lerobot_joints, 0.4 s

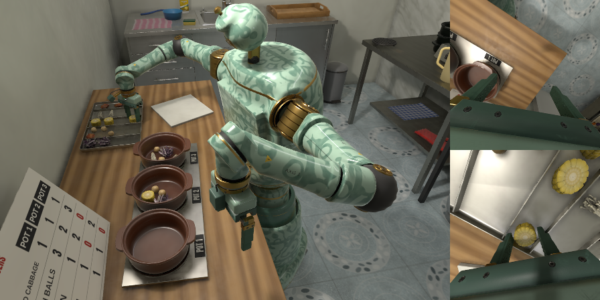R joints 103 84 -108 93 -116 87 -47, 430 -535 26, 0 0 -100, 51 -86 0, 50. L joints 134 82 -99 113 158 -140 88, 400 421 253, 0 0 -100, 0 100 0, 110. Torso joints 248. Base. Camera 613 823 794, -35 -72 -60, -89 45 -1
{"right_j1.pos": 103.3, "right_j2.pos": 83.9, "right_j3.pos": -108.3, "right_j4.pos": 92.7, "right_j5.pos": -116.1, "right_j6.pos": 87.3, "right_j7.pos": -47.5, "right_grip.pos": 46, "left_j1.pos": 134.2, "left_j2.pos": 81.5, "left_j3.pos": -99.4, "left_j4.pos": 113.0, "left_j5.pos": 157.8, "left_j6.pos": -140.1, "left_j7.pos": 87.5, "left_grip.pos": 100, "t1.pos": 247.6, "forward.pos": 0.0, "left.pos": 0.0, "turn_left.pos": 0.0}

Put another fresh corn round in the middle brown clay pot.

{"right_j1.pos": 103.3, "right_j2.pos": 83.8, "right_j3.pos": -108.3, "right_j4.pos": 92.6, "right_j5.pos": -116.1, "right_j6.pos": 87.3, "right_j7.pos": -47.5, "right_grip.pos": 43, "left_j1.pos": 134.2, "left_j2.pos": 81.5, "left_j3.pos": -99.4, "left_j4.pos": 113.0, "left_j5.pos": 157.8, "left_j6.pos": -140.1, "left_j7.pos": 87.5, "left_grip.pos": 100, "t1.pos": 247.6, "forward.pos": -0.1, "left.pos": 0.0, "turn_left.pos": 0.0}
